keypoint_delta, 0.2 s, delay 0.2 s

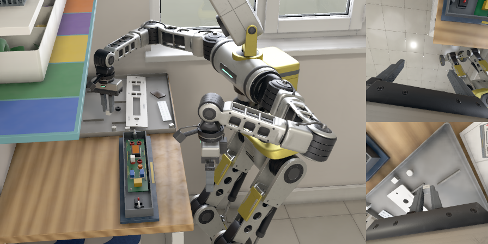R -291 1003 1818, 0 100 0, -95 0 32, 17. L 68 876 1212, 0 100 0, 4 0 100, 110. Base. Camera 1075, 0 51 86, 100 1 0

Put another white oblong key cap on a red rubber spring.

R526470446483501502518501499 L500500500 B500500500
